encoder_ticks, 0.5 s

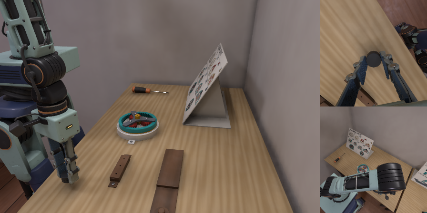R joints 59 46 10 128 -50 10 -70, 261 -265 51, 0 0 -100, -93 36 0, 34. Torso joints 450. Base. Camera 600 -701 466, -17 89 -42, 98 19 -1
2715,2569,2166,3510,1479,2160,1246,34,450,0,0,2048

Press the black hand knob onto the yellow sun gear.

2665,2503,2232,3545,1502,2208,1257,24,450,0,0,2048
